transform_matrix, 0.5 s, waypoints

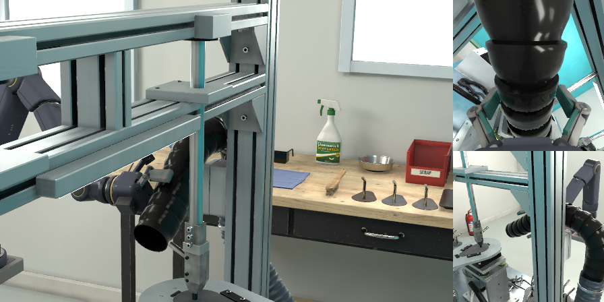R 652 -57 1245, 99 -10 10, -14 -58 80, 96. Camera 1202 -1295 1660, -34 91 -23, 94 35 2
matrix: 0.023 -0.139 0.990 0.652 0.809 -0.579 -0.100 -0.057 0.587 0.803 0.099 1.245; gripper: 0.096

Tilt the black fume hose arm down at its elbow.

matrix: 0.021 -0.139 0.990 0.653 0.810 -0.578 -0.098 -0.058 0.586 0.804 0.101 1.245; gripper: 0.066
